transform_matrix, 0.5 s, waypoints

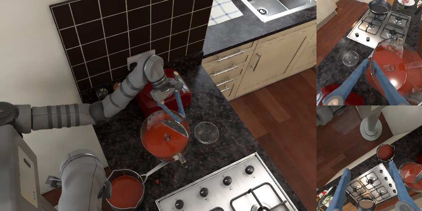R 337 -214 426, 0 0 -100, 28 96 0, 124. L 696 72 272, 33 -53 -78, -89 -44 -8, 4. Camera 405 -459 1248, 19 52 -83, 95 -31 3
right matrix: -0.961 0.277 0.004 0.337 0.277 0.961 0.001 -0.214 -0.003 0.002 -1.000 0.426; gripper: 0.124
left matrix: 0.296 -0.895 0.334 0.696 -0.724 -0.439 -0.532 0.072 0.623 -0.085 -0.778 0.272; gripper: 0.004

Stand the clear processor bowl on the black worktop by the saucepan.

right matrix: -0.961 0.277 0.003 0.337 0.277 0.961 0.002 -0.214 -0.002 0.002 -1.000 0.426
left matrix: 0.607 -0.689 0.396 0.704 -0.472 -0.713 -0.518 0.160 0.640 0.127 -0.758 0.254; gripper: 0.000
